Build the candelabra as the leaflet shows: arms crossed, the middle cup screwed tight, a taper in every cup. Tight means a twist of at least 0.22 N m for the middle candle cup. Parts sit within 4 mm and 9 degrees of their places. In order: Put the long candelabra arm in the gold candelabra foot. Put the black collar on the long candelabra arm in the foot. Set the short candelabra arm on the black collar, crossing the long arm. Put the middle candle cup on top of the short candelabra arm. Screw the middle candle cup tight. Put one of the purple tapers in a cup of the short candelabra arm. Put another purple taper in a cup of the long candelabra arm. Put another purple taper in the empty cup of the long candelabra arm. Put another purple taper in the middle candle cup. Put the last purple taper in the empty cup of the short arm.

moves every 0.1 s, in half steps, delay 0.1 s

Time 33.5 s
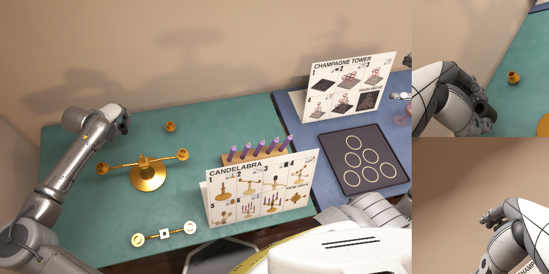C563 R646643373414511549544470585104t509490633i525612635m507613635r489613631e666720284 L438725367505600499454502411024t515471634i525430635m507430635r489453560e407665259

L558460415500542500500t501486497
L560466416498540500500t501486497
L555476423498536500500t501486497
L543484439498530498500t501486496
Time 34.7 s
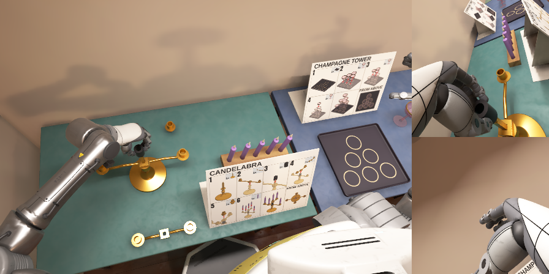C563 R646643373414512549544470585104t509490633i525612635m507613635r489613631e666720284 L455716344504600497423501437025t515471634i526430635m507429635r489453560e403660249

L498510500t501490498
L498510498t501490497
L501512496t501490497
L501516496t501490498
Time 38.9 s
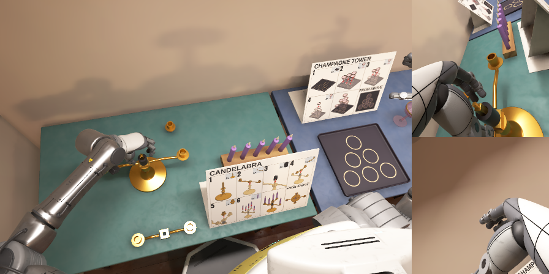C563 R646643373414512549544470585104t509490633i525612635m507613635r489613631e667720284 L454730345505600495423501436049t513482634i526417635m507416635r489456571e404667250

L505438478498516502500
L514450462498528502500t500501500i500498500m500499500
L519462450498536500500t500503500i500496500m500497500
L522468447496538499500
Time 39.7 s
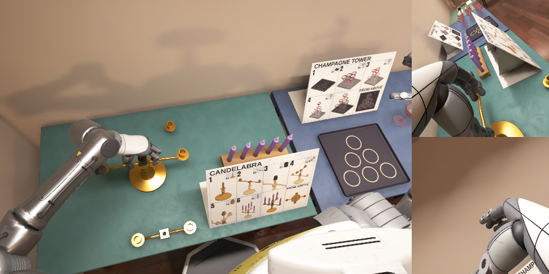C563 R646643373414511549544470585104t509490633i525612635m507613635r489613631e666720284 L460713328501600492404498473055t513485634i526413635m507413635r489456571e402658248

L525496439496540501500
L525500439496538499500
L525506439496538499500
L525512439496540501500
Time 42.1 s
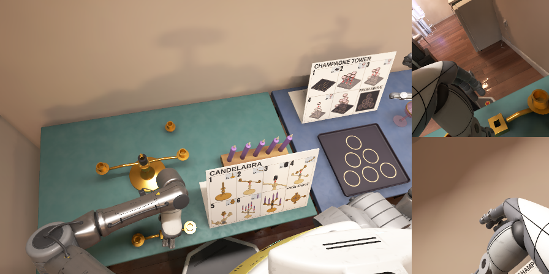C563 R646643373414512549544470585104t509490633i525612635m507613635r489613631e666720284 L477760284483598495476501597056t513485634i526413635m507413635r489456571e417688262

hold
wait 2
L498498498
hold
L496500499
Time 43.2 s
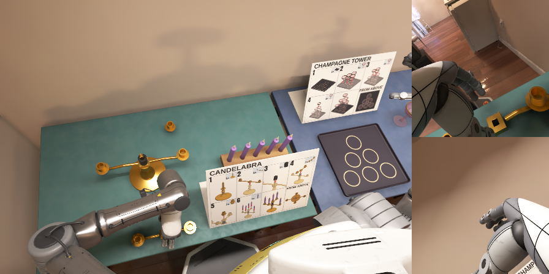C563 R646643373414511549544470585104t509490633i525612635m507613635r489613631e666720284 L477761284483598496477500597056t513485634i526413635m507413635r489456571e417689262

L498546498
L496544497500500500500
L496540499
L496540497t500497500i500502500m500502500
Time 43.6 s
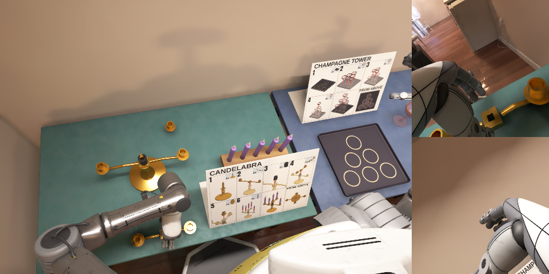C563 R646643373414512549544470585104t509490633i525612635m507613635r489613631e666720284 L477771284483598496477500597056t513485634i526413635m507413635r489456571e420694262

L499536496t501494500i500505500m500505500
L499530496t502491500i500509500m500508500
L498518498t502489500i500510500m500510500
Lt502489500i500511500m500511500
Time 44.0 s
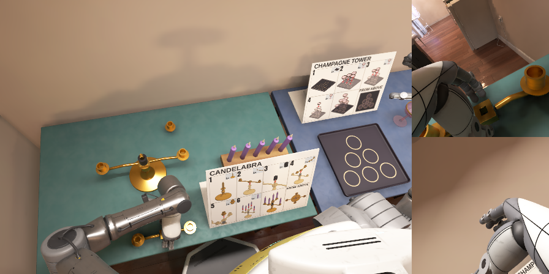C563 R646643373414512549544470585104t509490633i525612635m507613635r489613631e666720284 L476778284483598496477500597042t514478634i526420635m507420635r489456571e421697261

Lt502490500i500511500m500511500
Lt500499499i499500500m500500499
Lt501486495i498504498m499505497r500500498
Lt503472490i498510496m499510494r500500497
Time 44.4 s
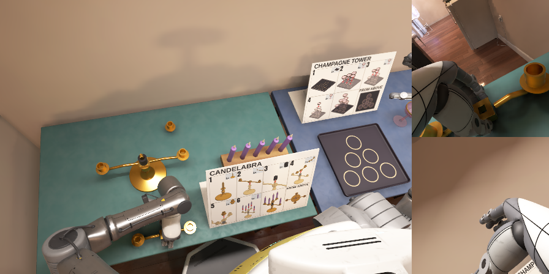C563 R646643373414512549544470585104t509490633i525612635m507613635r489613631e666720284 L476778284483598496477500597031t515474635i526427636m507427636r489456571e421697261

Lt503467487i498515495m499515494r500500497
Lt503469489r500500497
Lt503468488i498517495m500516494r500500497
Lt503468488r500500497
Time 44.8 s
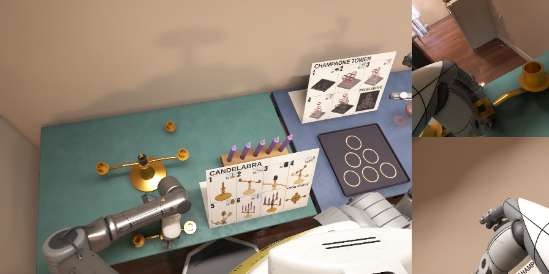C563 R646643373414512549544470585104t509490633i525612635m507613635r489613631e666720284 L476778284483598496477500597028t515471633i525426635m506426634r489456567e421697261

Lt503468488r500499497
L500496498t503468488i499516496r500499497
Lt503468488r500499497
Lt502468488r500499497
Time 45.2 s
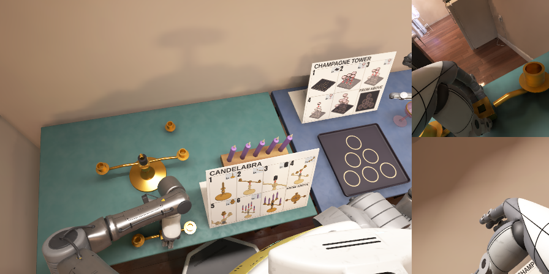C563 R646643373414512549544470585104t509490633i525612635m507613635r489613631e666720284 L476778284483598496477500597028t515471634i526427635m508427634r489455563e421697261

L500486498t502468488
L500464498t502468488r500499499
L500450498t502468488r500499499
L498446498t502468488
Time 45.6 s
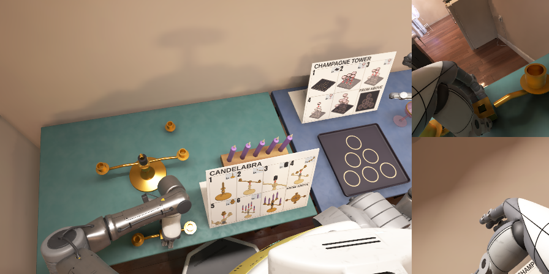C563 R646643373414512549544470585104t509490633i525612635m507613635r489613631e666720284 L476774284483598496477500597028t515471634i526427635m508427635r489454561e420694261

L498458498t502468488
L501478496t502468488
Lt502468488m498516494
L500496498t502468488
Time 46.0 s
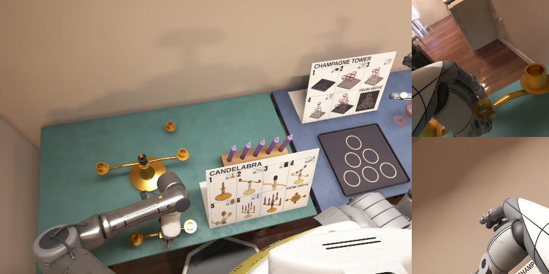C563 R646643373414511549544470585104t509490633i525612635m507613635r489613631e666720284 L476768284483598496477500597028t515471634i526427635m508427635r489454560e418692262

Lt502468488
L498484500500494500500t502468488
L498464502500486500500t502468488
L497442506500476500500t502468488
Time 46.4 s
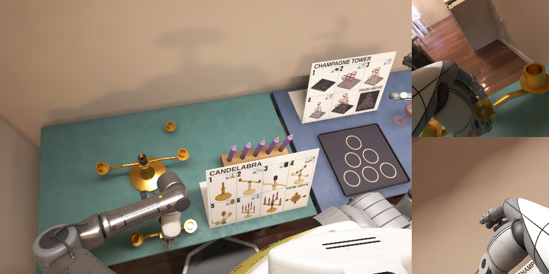C563 R646643373414511549544470585104t509490633i525612635m507613635r489613631e666720284 L476766284483598495474500597028t515471634i526427635m506427635r489454560e417690261

L497424508500468500500t502468488
L492414511498462500500t502468488
L492410517498460500500t502468488
L491412521498460500500t502468488
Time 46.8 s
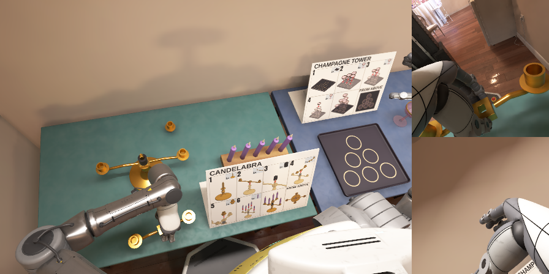C563 R646643373414511549544470585104t509490633i525612635m507613635r489613631e666720284 L475750286484598491452500588028t515471634i526427635m506427635r489454560e412680259

L488414525498460500500t502468488e475438490
L486416528498460500500t502468488
L485418534500460500500t502468488
L482424540500462500500t502468488
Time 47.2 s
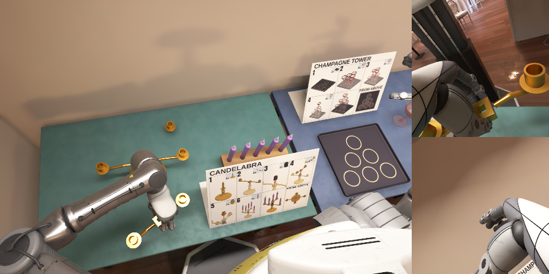C563 R646643373414511549544470585104t509490633i525612635m507613635r489613631e666720284 L474733292488598486429501571028t515471634i526427635m506427635r489454560e407668256

L479428546498462500500t502468488
L476436555498460500500t502468488
L473444563500460500500t501468488
L470456567500462500500t501468488i497516495
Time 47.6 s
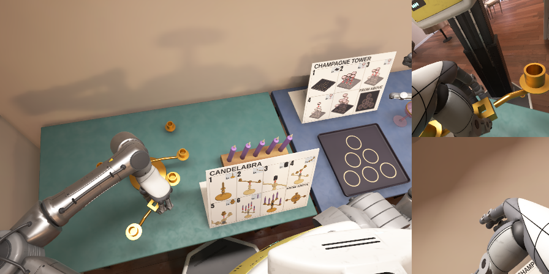C563 R646643373414511549544470585104t509490633i525612635m507613635r489613631e666720284 L470719303492598483412501548028t515471634i526427635m506427635r489454560e405661256

L470466570500462502500t501468488
L469478574500462502500t501468488i498516495
L469488576500462500500t501468488e509492523
L469500576502462500500t501468488e511496526
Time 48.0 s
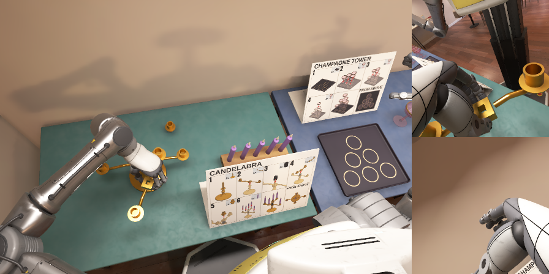C563 R646643373414512549544470585104t509490633i525612635m507613635r489613631e666720284 L464713317496598480403501525028t515471634i525427635m506427635r489454560e406659258

L467508576502460502500t501468488e511504524
L467516574502460502500t501468488m500515494e512510526
L470522572502462502500t501468488e514514526
L473524563502466502500t501468488e513512522
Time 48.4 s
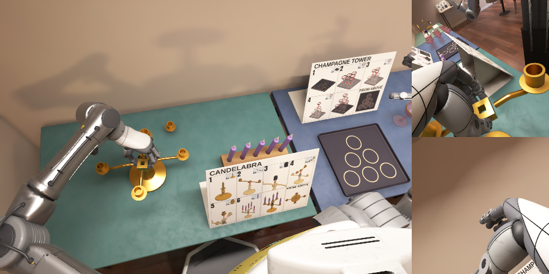C563 R646643373414512549544470585104t509490633i525612635m507613635r489613631e667720284 L458715335502598479400501494028t515471634i526427635m507427635r489454560e409660265

L481522546502474500500t501468488
L488512527502484500500t500468488
L495504509t500468488
Lt500468488
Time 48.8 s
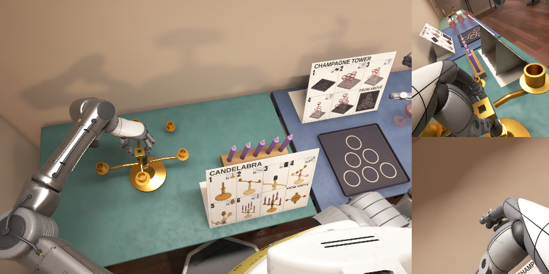C563 R646643373414512549544470585104t509490633i525612635m507613635r489613631e667720284 L454720345506598480403501477028t515471634i526427635m507427635r489454560e411662267

Lt500468488
Lt500468488
Lt500468488
L501498496502498500500t500468488
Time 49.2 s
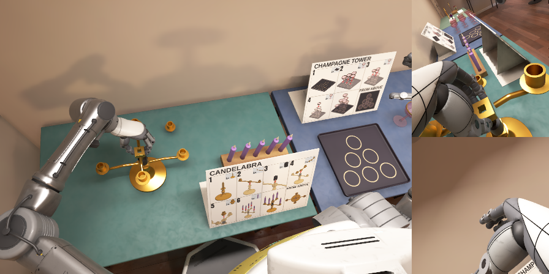C563 R646643373414512549544470585104t509490633i525612635m507613635r489613631e667720284 L454720345505598480403501477028t515471634i526427635m507427635r489454560e411662267

L500500498502496500500t500468488
L500502498504494501500t500468488
L500504498t500468488
L501506496t500468488
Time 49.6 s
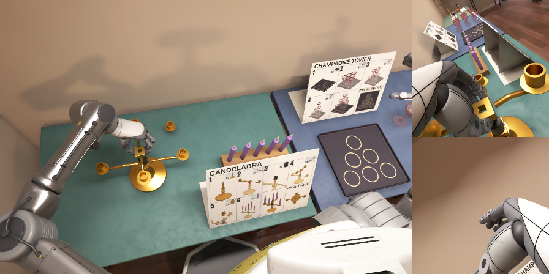C563 R646643373414512549544470585104t509490633i525612635m507613635r489613631e667720284 L454721345505598482403501474028t515471634i526427635m507427635r489454560e410662266

L500508498500498500500t500468488
L500512498t500468489
L499516496500500500500t500468489
L499520496t500468488
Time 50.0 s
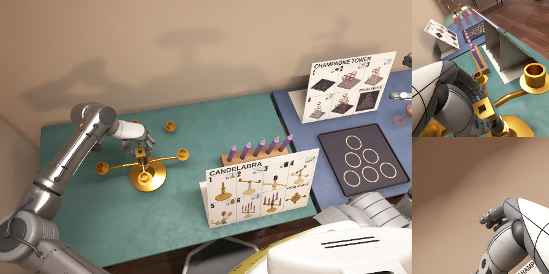C563 R646643373414512549544470585104t509490633i525612635m507613635r489613631e667720284 L454724345506598482404501474028t515471634i526427635m507427635r489454560e410664266

L499524496t500468488m499515495
L501526496t500468488
L501520496t500468488
L500512498t500468488
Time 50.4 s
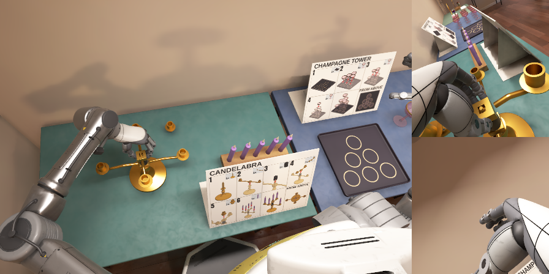C563 R646643373414512549544470585104t509490633i525612635m507613635r489613631e667720284 L454729345506598482404501474028t515471634i526427635m507427635r489454560e411667266

Lt499468488m500515494
Lt499468488
L499498496t499468488
Lt499468488
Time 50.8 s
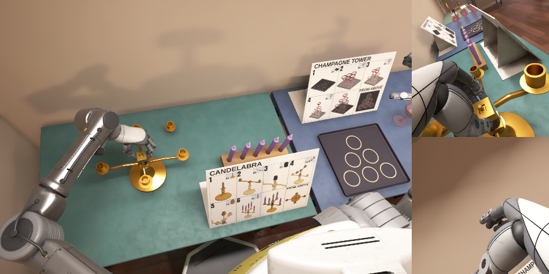C563 R646643373414512549544470585104t509490633i525612635m507613635r489613631e667720284 L454731345506598482404501474028t515471634i526427635m507427635r489454560e411668266

L501500496t499476492i498512496m499511496
Lt499492498i499504499m500504499
Lt500501500i500499500m500499500
hold
Li500499500m500499500
Lt500500499i500499500m500499500
Lt500502500i500497500m500497500
Lt499507500i500493500m500493500r500501503
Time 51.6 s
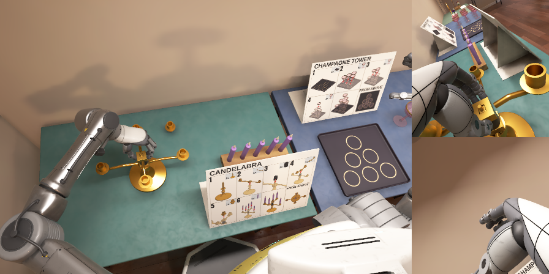C563 R646643373414511549544470585104t509490633i525612635m507613635r489613631e667720284 L454731345506598482404501474033t515474634i526425635m507425635r489454560e411668266

Lt498510500i500490500m500491500r500501506
L498498498t498510500i500490500m499491500r500501507
Lt499506500i500494500r500501506
Li500498500r500501505
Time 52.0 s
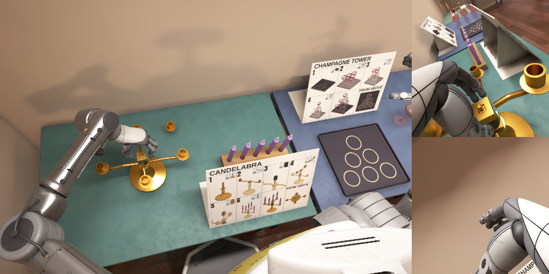C563 R646643373414511549544470585104t509490633i525612635m507613635r489613631e667720284 L454731345506598482404501474051t513483634i526415635m507416635r489455565e411668266

Lr500501504
hold
hold
hold
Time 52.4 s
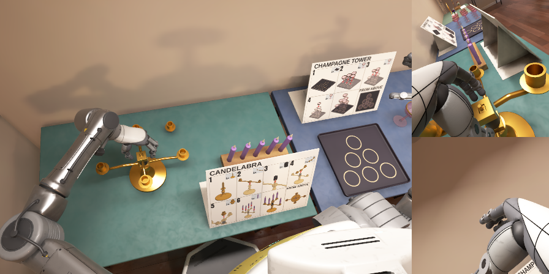C563 R646643373414512549544470585104t509490633i525612635m507613635r489613631e667720284 L454731345506598482404501474056t513486634i526413635m507413635r489456571e411668266

L501494496
L498474500
L497450504e497470506
L499436508500494500500e497462510
L502434514500488502500t500498500i500502500m500502500
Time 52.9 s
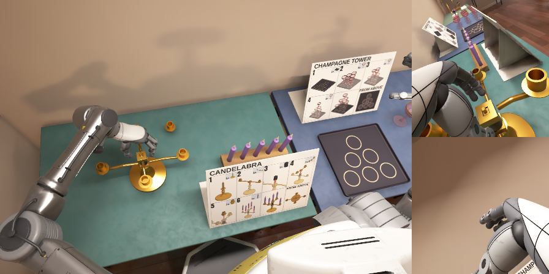C563 R646643373414512549544470585104t509490633i525612635m507613635r489613631e667720284 L454724346506598482404501473056t513486634i526413635m507413635r489456571e411663266

L505448523500478502500t501495500i500505500m500505500
L510464532500468502500t501491499i499504500m500504499
L513474536502462502500t500499500i500501500m500501500
L515476538501460504500t500499500i500501500m500501500
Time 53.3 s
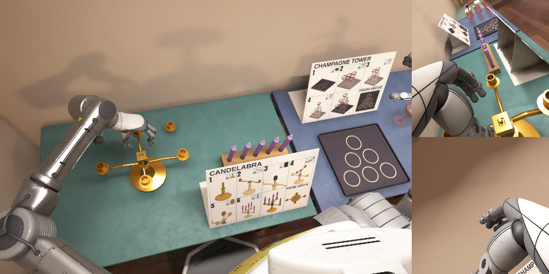C563 R646643373414511549544470585104t509490633i525612635m507613635r489613631e667720284 L455715351507598482409499460048t513481634i526417635m507417635r489456571e410659267

L515478538501460504500t500492499i500506499m500505499r500500499
L515480538501460504500t500500501i500501500m500501500r500501500e504478513
L516484541501462504500t500496500i500502500m500502500e506480513
L516488541501462504500t499504501i500498501m500498501r500500501e509482520
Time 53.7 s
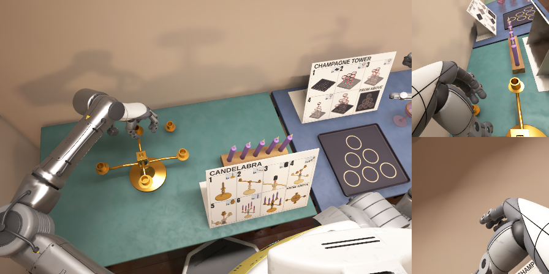C563 R646643373414511549544470585104t509490633i525612635m507613635r489613631e667720284 L459711359508598484424496435039t514476633i526421635m506420634r489456571e411655269

L516494543502460502500
L516496543504460503500
L516500543503460505500
L516506541501462504500
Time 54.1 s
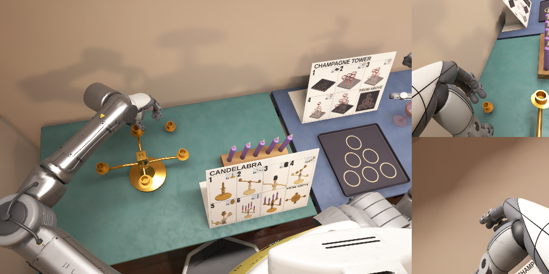C563 R646643373414512549544470585104t509490633i525612635m507613635r489613631e666720284 L462709369510599487445495417045t514479634i526419636m507418635r489456571e413652273

L518510541501462504500
L516514541501460504500
L517522539501460506500
L515526536503460507500
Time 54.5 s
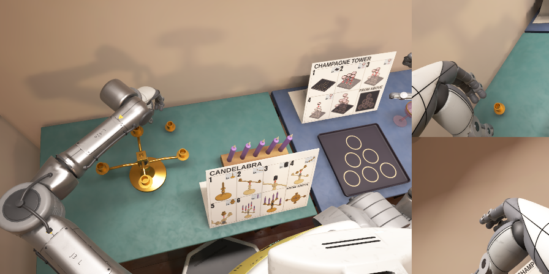C563 R646643373414512549544470585104t509490633i525612635m507613635r489613631e666720284 L466711378511599489470493405045t514480634i526419636m507418635r489456572e417652278

L514530532503462505500
L512532530501462504500
L512536528501460504500
L512538526501460506500e537530536
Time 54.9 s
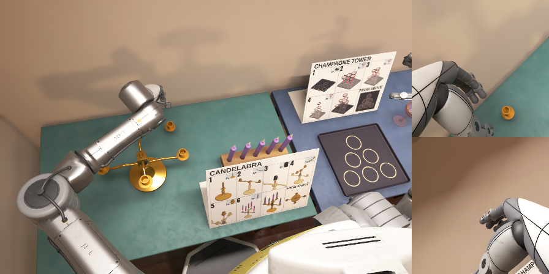C563 R646643373414512549544470585104t509490633i525612635m507613635r489613631e667720284 L469717386510599493498493400045t514480634i526419636m507418635r489456572e422658285

L511542524501460506500e538532532
L509544521501462506500e542534534
L508546517501462504500
L508546515501460504500
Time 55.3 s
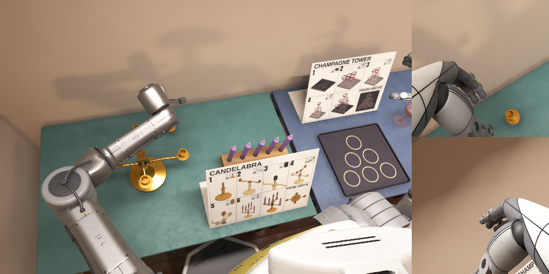C563 R646643373414512549544470585104t509490633i525612635m507613635r489613631e667720284 L472727393508600496529493405045t514480634i526419636m507418635r489456572e432666292

L506546513501460506500
L506548513501460506500
L507550511501460506500
L507550509499462504500
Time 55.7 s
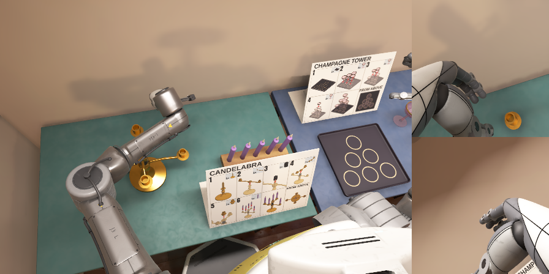C563 R646643373414512549544470585104t509490633i525612635m507613635r489613631e667720284 L473735396507600498552495415045t514480634i526419636m507418635r489456572e439672296

L505548507499462504500e561530529
L503550507501460506500e565528527
L503550505501460506500
L505550505501462506500
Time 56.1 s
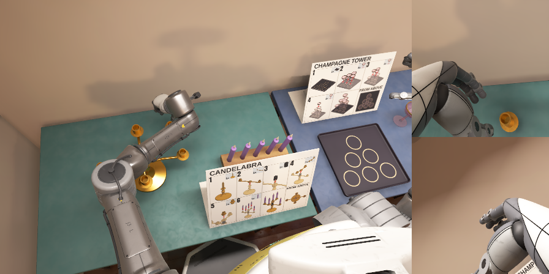C563 R646643373414512549544470585104t509490633i525612635m507613635r489613631e667720284 L474747399504600499576497436045t514480634i526419636m507418635r489456572e454680303

L504548503499462506500
L504546503499462504500
L502538500501470504500
L502528498501478504500
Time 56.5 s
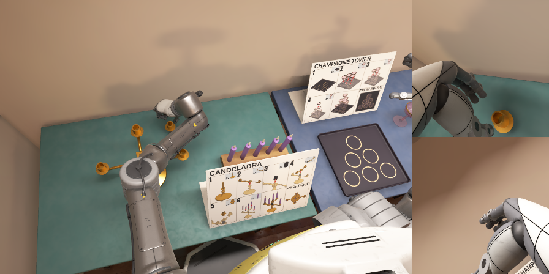C563 R646643373414512549544470585104t509490633i525612635m507613635r489613631e667720284 L475757400502600500591498458045t514480634i526419636m507418635r489456572e470686306

L499514496
hold
hold
hold
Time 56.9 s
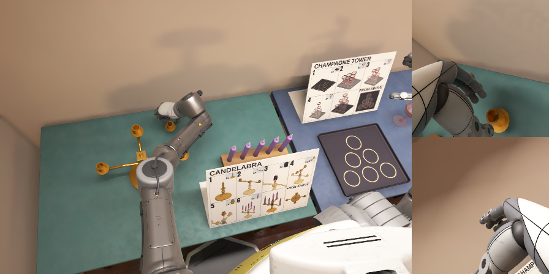C563 R646643373414512549544470585104t509490633i525612635m507613635r489613631e667720284 L475760400500600500594500465045t514480634i526419636m507418635r489456572e474687307

L501514496500498500500
L501530496e534506505
L501538496e536504505
L499534496t501497500i500502500m500502500e536502505
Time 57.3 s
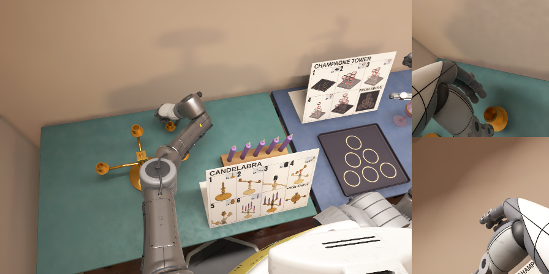C563 R646643373414512549544470585104t509490633i525612635m507613635r489613631e667720284 L475765400500600500594500465045t514480634i526419636m507418635r489456572e478688307

L499532494t501494500i500506500m500505500e540508504
L499526496t502491500i500509500m500509500e544512500
L501514496t502489500i500511500m500510500e534510501
Lt502489500i500511500m500511500e518504501
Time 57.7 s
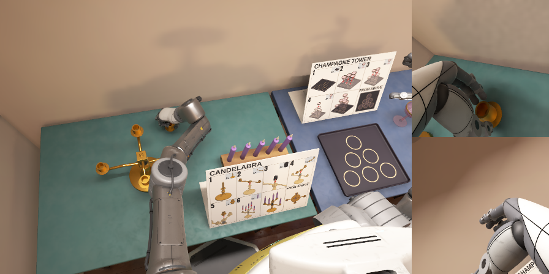C563 R646643373414512549544470585104t509490633i525612635m507613635r489613631e667720284 L475771400500600500594500465034t514474634i526424636m506423635r489456572e483689307

Lt501496500i500506500m500505500
L497498493t500499499i500503499m500501499
Lt501494498i499504498m500502498r500500499
Lt501488497i499506498m500504498r500500497
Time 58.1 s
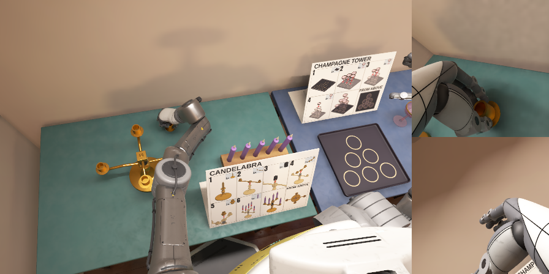C563 R646643373414512549544470585104t509490633i525612635m507613635r489613631e667720284 L475772400500600500594500465023t515470635i526431636m506431636r489456572e484689307

Lt501489497
Lt501490497m500503499r500500497
L499496494t501490497r500500497
L499494492t501490498r500500497
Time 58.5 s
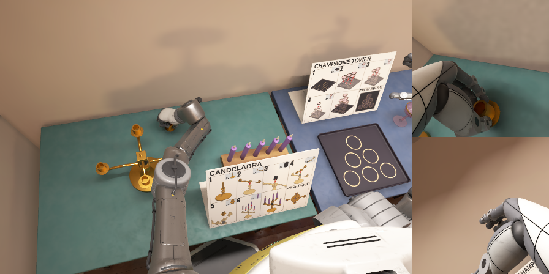C563 R646643373414511549544470585104t509490633i525612635m507613635r489613631e667720284 L475772400500600500594500465021t515468634i526431636m507431635r489456568e484689307

Lt501490498r500500497
L499496494
Lt501490497i499507498m500504499r500499497
Lt501490497r500499497
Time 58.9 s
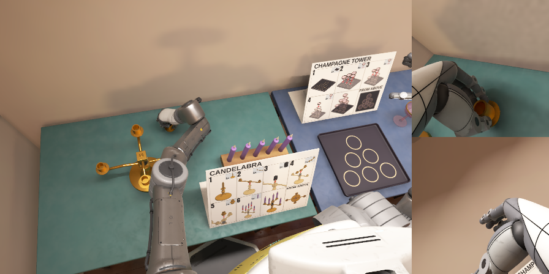C563 R646643373414512549544470585104t509490633i525612635m507613635r489613631e667720284 L475772400500600500594500465021t515468634i526431636m507431635r489456565e483689307

L501484496t501489497r500499497
L499464496t501489497i498507498r500499498e471472508
L497448495t501488497m500505498
L497444493t501488497i498508498r500498499
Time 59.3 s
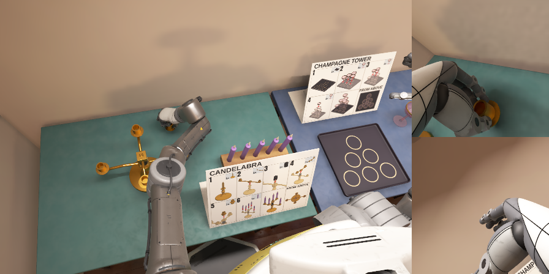C563 R646643373414511549544470585104t509490633i525612635m507613635r489613631e667720284 L475769400500600500594500465021t516468634i526431636m507431635r489455561e479687308

L499456494t501487497
Lt501487497
Lt501487496
Lt501487496
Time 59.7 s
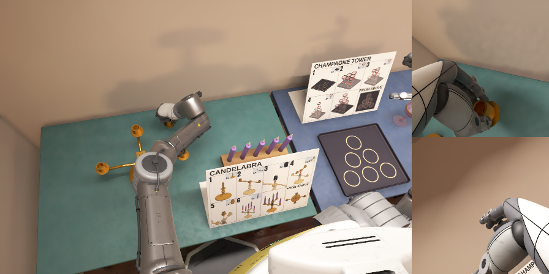C563 R646643373414511549544470585104t509490633i525612635m507613635r489613631e667720284 L474761400500600500594500465021t516468634i526431636m507431635r489453560e472682309

Lt501487496
Lt501488497
Lt501488497
L498496498t501488497
Lt501487496
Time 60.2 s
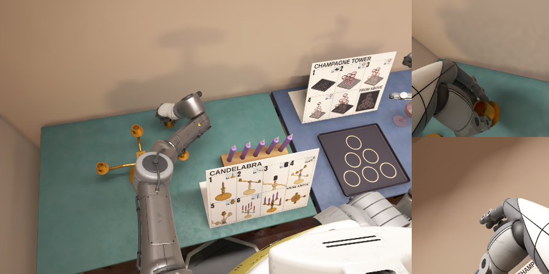C563 R646643373414512549544470585104t509490633i525612635m507613635r489613631e667720284 L475761400500600500594500465021t516468634i526431636m507431635r489453560e472682309

Lt501487496
Lt501487496
Lt501488497
L499492496t501488497
L499470494t501488497
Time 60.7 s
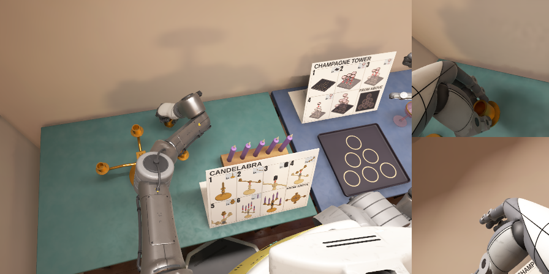C563 R646643373414512549544470585104t509490633i525612635m507613635r489613631e667720284 L475761400500600500594500465021t516468634i526431636m507431635r489453560e472682309

L497440490t501487496
L496410483t501487496e447446503
L493392479500500500500t501487497e441434500
L492384473500500500500t501488497e440434494
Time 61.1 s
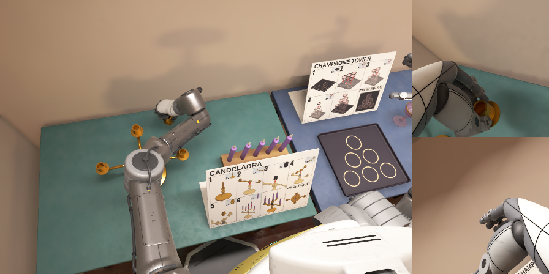C563 R646643373414511549544470585104t509490633i525612635m507613635r489613631e667720284 L474748398500600501594500465021t516468634i526431636m507431635r489453560e461672308

L488386468t501488497e443436490
L486388460t501488496e442438484
L483392449498500500500t501487496e441442477
L479402436t501488496e436446469
